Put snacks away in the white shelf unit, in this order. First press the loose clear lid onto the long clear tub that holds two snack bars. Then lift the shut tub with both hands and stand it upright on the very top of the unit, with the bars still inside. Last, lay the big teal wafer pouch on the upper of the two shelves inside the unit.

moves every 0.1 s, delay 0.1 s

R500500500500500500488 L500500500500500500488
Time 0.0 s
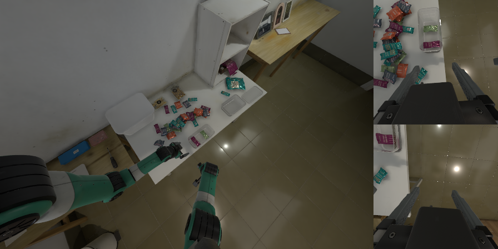C567 R527711259500600500562500422080e512606218 L496710297538588530562500422080e430630244 E551567

R504502501502500498500e498506494 L503497499501500499500
R511505502504501494500e495515485 L508493498502500497500
R518508502508501490500 L513487495503501495500
R524507502511502486500 L518483494504501494500
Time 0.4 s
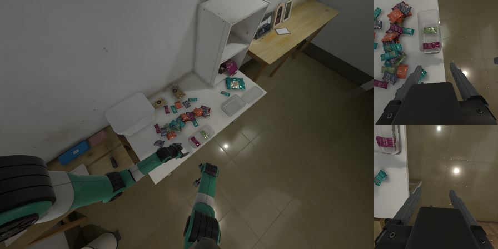C567 R529712259504600503562500422068e511608216 L498709296539587531562500422068e430630244 E551567

R526503501513502484500 L520479492505502493500
R526497499514503482500 L522477491505502492500
R525491497514503482500 L522476490504502491500
R523485494515504483500 L521476489504502490500
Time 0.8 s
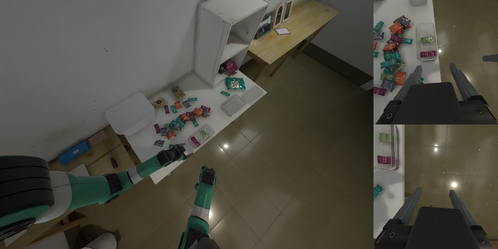C567 R537712259522596517560500420068e507619203 L505701294547581535561499421068e428630242 E551567

R521478492515504483500 L521476488503502490500
R519472489515504484500 L520476486503502490500
R517466486515503484500 L520475485503502490500
R516459483516503484500 L520474484503503490500
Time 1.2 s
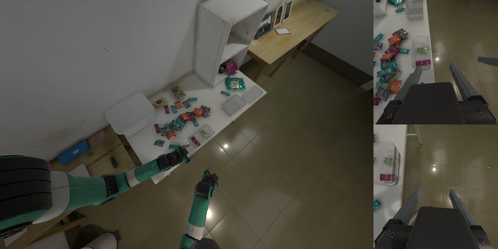C567 R544705256540586531556503418068e501626187 L512693289556574537559495419068e425629241 E551567

R514454481516504484500 L519474484502503490500
R511450479516504485500 L517475484501503491500
R509453481514503487500 L514478486501502492500
R507461484511502490500 L511482488501502493500
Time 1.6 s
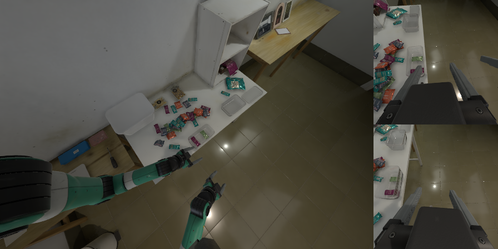C567 R549689250556571543554509416068e494630170 L518684284565567536555491417068e422629241 E551567

R505474489507502493500 L507488492
L504494496500501497500
hold
hold
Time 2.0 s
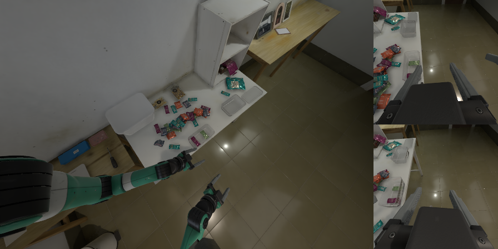C567 R550681246562563548553512416068e491629161 L520680281569563536554489416068e421629241 E551567

R500500500
hold
B501499501
B502497502
B504494504
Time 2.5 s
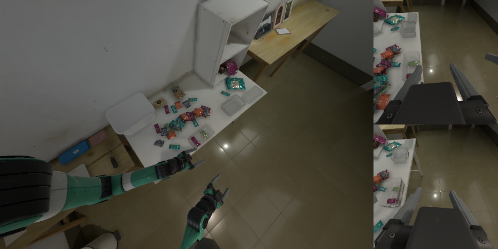C567 R550680246562563548553511416068e491629161 L520681281569563536553488416068e420629241 E551567

B506491507
B509488510
B512485512
B514482514
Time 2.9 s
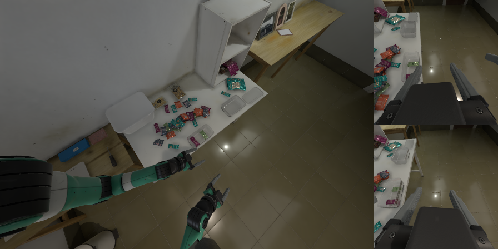C567 R550680246562563548553511416068e490629161 L520681281569563536553488416068e420629242 E551567

B516480516
B518477518
B520474521
B522471523
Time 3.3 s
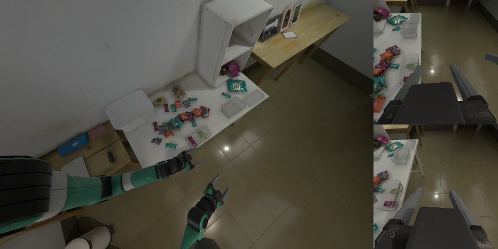C567 R550680246562563548553511416068e489629161 L520680281569563536553488416068e419629242 E551567

B524468525
B527466527
B529464529
B531461531
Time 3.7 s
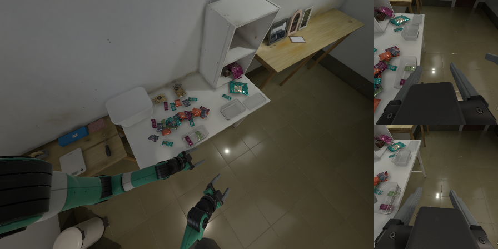C567 R550680246562563548553511416068e488629161 L520681281569563535553488416068e419629242 E551567

B532459533
B534457534
B536455536
B538453538
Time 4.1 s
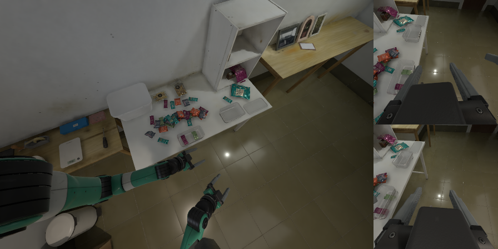C567 R550680246562563548553511416068e488630162 L520681281569563535553488416068e418629243 E551567

B540451540
B541449541
B542447542
B543446543
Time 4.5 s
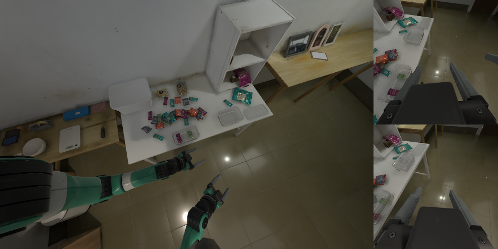C567 R550680246562562548553511416068e487630162 L520680281569563535553488416068e418629243 E551567

L500500500 B545444545
B546443546
B547442547
B548441547
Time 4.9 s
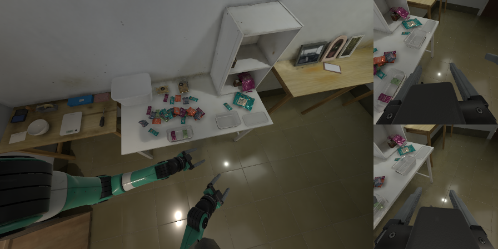C567 R550680246562562547553511416068e487630162 L520680281569563535553488416068e417629243 E551567

B549440548
B550440549
B550439550
B550438550
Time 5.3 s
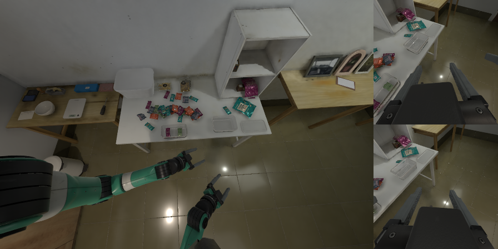C567 R550680246562563548553511416068e486630162 L520680281569563535553488416068e417629243 E551567

B551438551
B551438551
B551437551
B551437550
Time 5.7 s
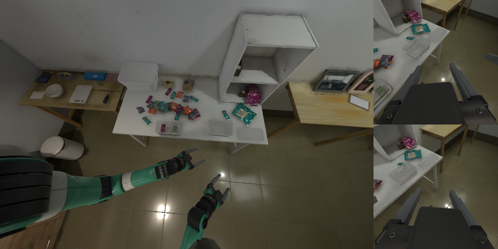C567 R550680246562562548553511416068e486630162 L520680281570563535553488416068e417629243 E551567

B551437550
B551438550
B551439550
B550439550
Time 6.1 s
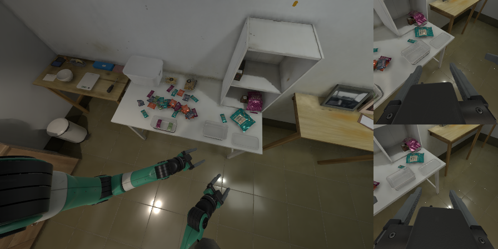C567 R550680246562563547553511416068e486629162 L520681281569563535553488416068e417629243 E551567

B549439549
B548440549
B548441548
B547443547
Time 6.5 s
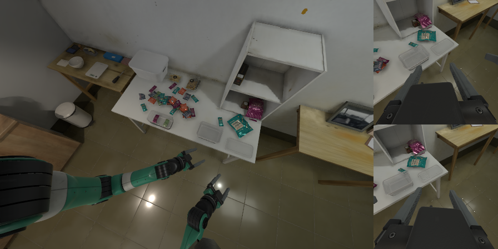C567 R550680246562562548553511416068e486630162 L520680281569563535553488416068e417629243 E551567

B546444545
B545445544
B543446543
B542447542
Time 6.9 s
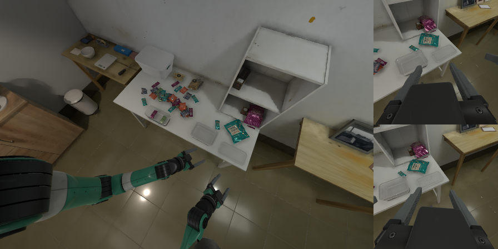C567 R550680246562562548553511416068e487630162 L520681281569563535553488416068e417629243 E551567

B541449541
B539451540
B537453538
B536455536
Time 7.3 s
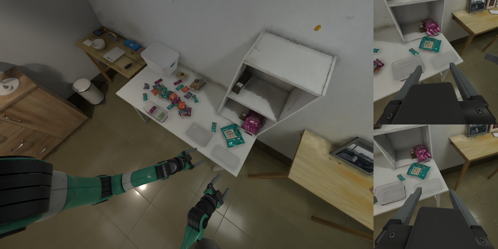C567 R550680246562562548553511416068e487630162 L520680281569563536553488416068e418629243 E551567

B534457534
B532460532
B530462531
B529464529
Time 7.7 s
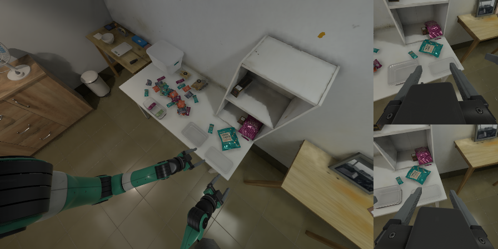C567 R550680246562563548553511416068e488629161 L520681281569563535553488416068e418629242 E551567

B526466527
B524469524
B522472522
B520474520
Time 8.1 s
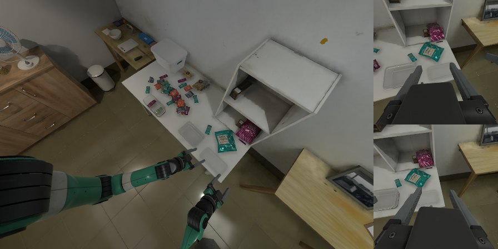C567 R550680246562563548553511416068e489629161 L520681281569563536553488416068e419629242 E551567

B518477518
B515480516
B513483514
B511486512
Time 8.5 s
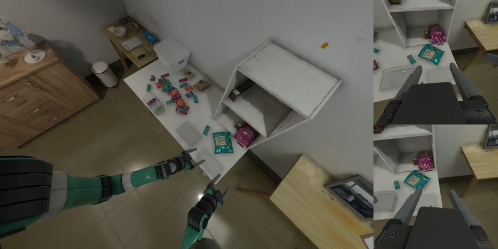C567 R550680246562563548553511416068e490630161 L520680281569563536553488416068e420629242 E551567

B509488509
B506491506
B504494504
hold
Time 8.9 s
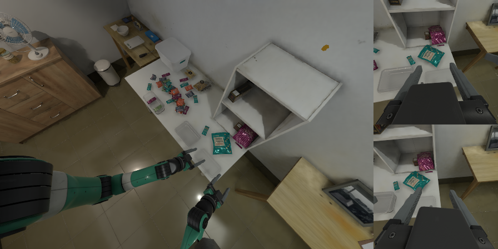C567 R550680246562563548553511416068e491629161 L520681281569563536553488416068e420629241 E551567

hold
hold
hold
hold
E494500
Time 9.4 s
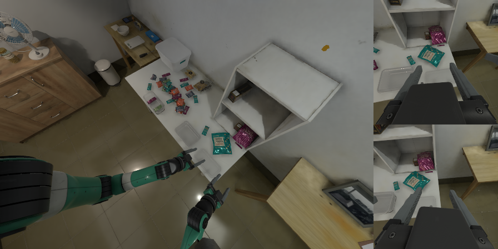C567 R550680246562563548553511416068e491629161 L520681281569563536553488416068e420629241 E551567

E473498
E441495
E406493
E378491
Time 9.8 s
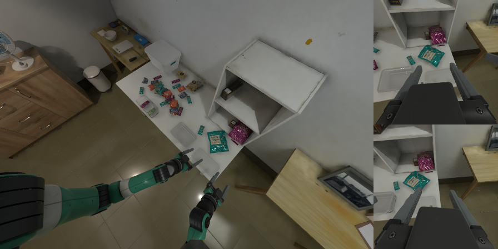C566 R549681252555563555564511424068e501630160 L514681283564563544564488424068e421629231 E544566

E364490
E366490
E385491
E417493
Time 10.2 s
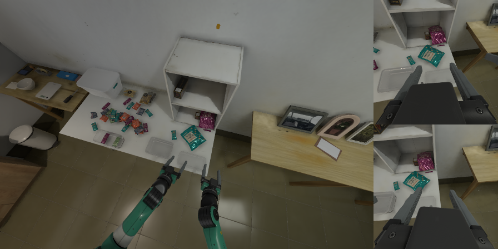C564 R534681274519563576594511468068e540630170 L488681283532563571594488468068e435630189 E513564

hold
hold
hold
hold
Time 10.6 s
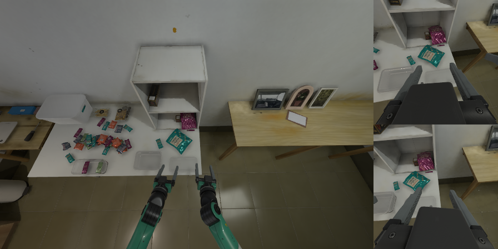C563 R524681280502563578599511489068e554630180 L478681278516563576599488489068e447630176 E500563

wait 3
R500501500 L500501500
R500504500e500504500 L500504500e500504500
R500509500e500509500 L500509500e500509500
R500515500e500516500 L500515500e500516500
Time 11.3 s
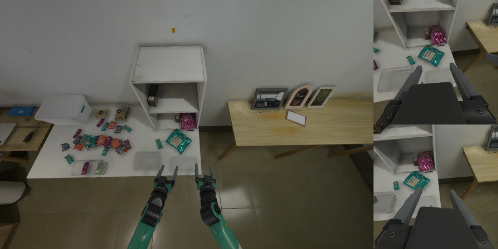C563 R524682280501563578599511489068e554630180 L478682278515563576599488490068e447630175 E500563

R500520500e500521500 L500520500e500521500
R500525500e500525500 L500526500e500525500
R500530500e500527501 L500530500e500527501
R500532500e499527501 L500532500e500527501
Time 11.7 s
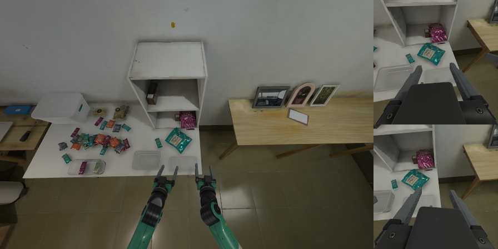C563 R524682280501563578599511489068e554629181 L478682278515563576599488490068e447629175 E500563

R500530500e500527501 L500530500e500527501
R500529500e500527500 L500529500e500527500
R500528500e500527500 L500528500e500527500
R500527500e500527500 L500526500e500527500
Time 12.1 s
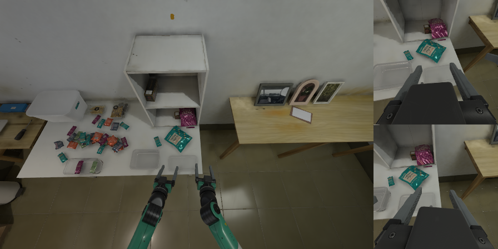C563 R524683280501563578599511489068e554629181 L478683278515563576599488490068e447629176 E500563

R500526500e500527500 L500526500e500527500
R500527500e500527500 L500527500e500527500
R500526500e500527500 L500527500e500527500
R500527500e500527500 L500527500e500527500
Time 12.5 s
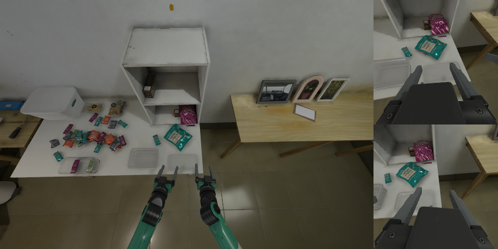C563 R524683280501563578599511489068e554629181 L478683278515563576599488490068e447629176 E500563

R500527500e500527500 L500527500e500527500
R500527500e500527500 L500526500e500527500
R500527500e500527500 L500527500e500527500
R500526500e500527500 L500527500e500527500
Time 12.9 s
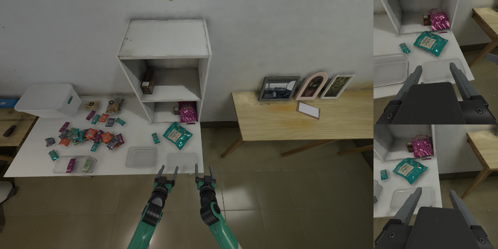C563 R524683280501563578599511489068e554629181 L478683278515563576599488490068e447629176 E500563

R500527500e500527500 L500527500e500527500
R500526500e500527500 L500526500e500527500
R500527500e500527500 L500526500e500527500
R500526500e500527500 L500526500e500527500
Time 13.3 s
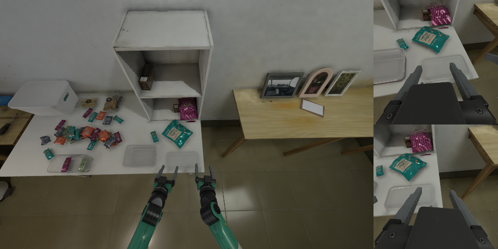C563 R524683280501563578599511489068e554629181 L478683278515563576599488490068e447629176 E500563

R500527500e500527500 L500527500e500527500
R500527500e500527500 L500527500e500527500
R500527500e500527500 L500527500e500527500
R500524500e500527500 L500524500e500527499
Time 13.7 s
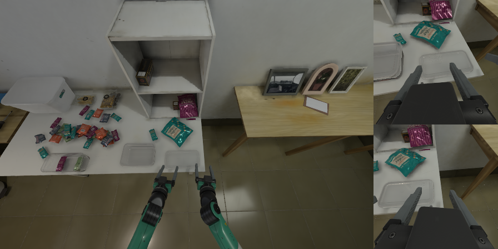C563 R524683280501563578599511489068e554629181 L478683278515563576599488490068e447629176 E500563

R500519500e501526499 L500520500e499526499
R500514500e501519499 L500514500e499519499
hold
L500503500
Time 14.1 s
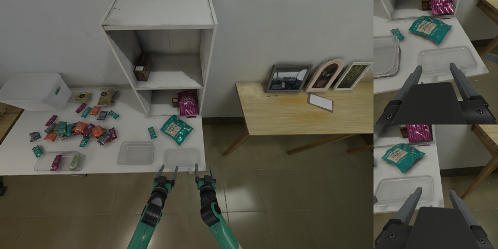C563 R524681280501563578599511489068e554630180 L478681278515563576599488489068e447629175 E500563

hold
hold
hold
R494508511 L496507510
R487515522500499500500 L491515521500499500500
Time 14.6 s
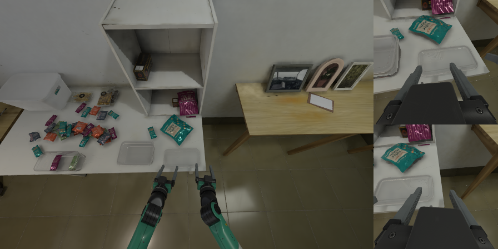C563 R524682280501563578599511489068e554630180 L478682278515563576599488489068e447630175 E500563

R481522535 L486522534
R478525540500498500500 L484525538
R481526534 L485525533500499500500
R485524525 L489523524
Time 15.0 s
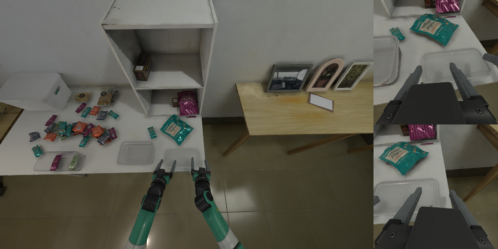C563 R518689291501562578599511491068e548630191 L474689289515562577599488490068e451631184 E500563

R490523513 L494522513
R494522505 L499521505
R495516501 L503515501
R494508499 L506508500
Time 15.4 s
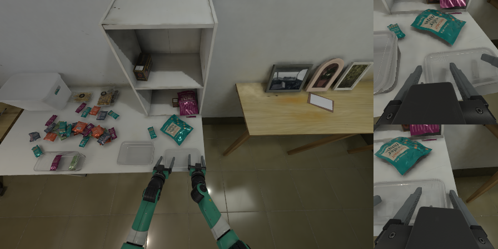C563 R515697296500562578599511491068e542628201 L472696294514562577599488491068e452630192 E500563

R494502500 L507503500500500501500
R494501499500500499500 L506501500
R497501500500500498500 L504501499500500502500
R497501500500499498500 L503501499500500502500
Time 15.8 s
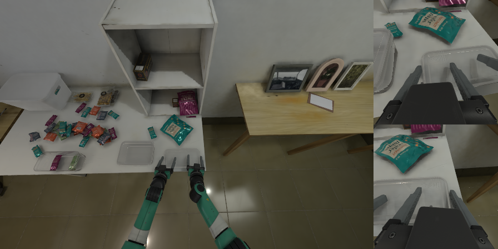C563 R513698296501562578599510491069e540628203 L473698294513563577599490491069e453630194 E500563

R497501500499499498500 L503501499500500502500
R497501500 L503501500500500502500
R497501500
R497501500500500499500
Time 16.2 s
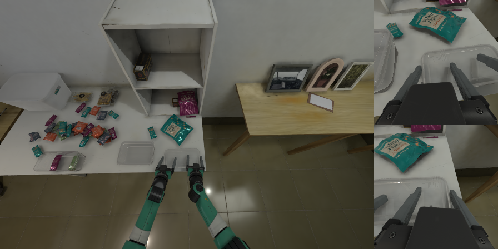C563 R513698296502563578599508491070e539628203 L474698294511563577599492492069e453630194 E500563

hold
hold
hold
R497489500 L503489500
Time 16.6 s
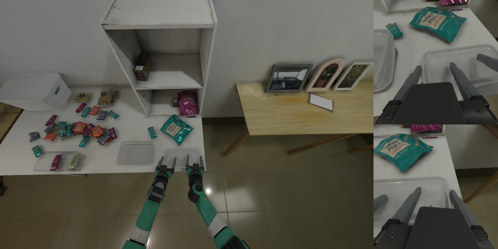C563 R513698296503562578599508490070e539627204 L474698294511563577599493492070e453630194 E500563

R498476499 L504475499
R502460496 L508460496
R507453492 L513453493500502500500
R512451488500500500500 L518452489
